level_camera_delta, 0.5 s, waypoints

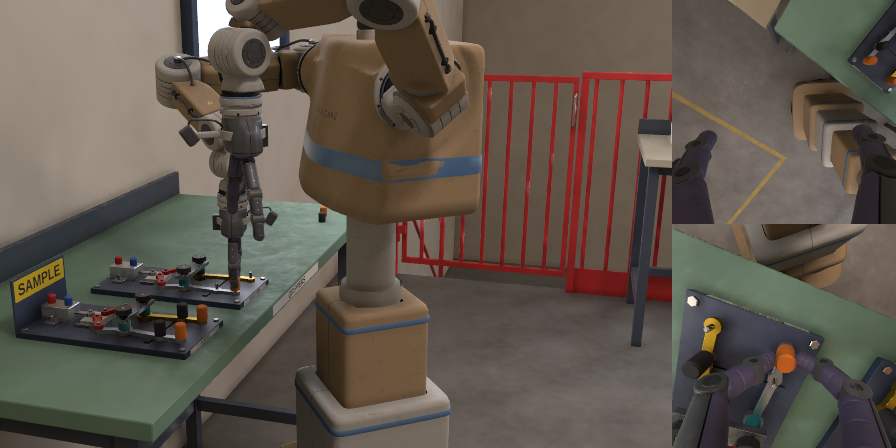R -203 562 1586, 0 100 0, 3 0 -100, 15, tips 0 -15 146, 0 17 146. L -132 320 1166, 0 100 0, -35 0 94, 126, tips 0 75 146, 0 -74 147. Base. Camera 1472, 0 27 96, 100 0 0

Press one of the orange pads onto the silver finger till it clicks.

R500502500500500500485t500505498i500492498 L500500499500500500500 B500500500
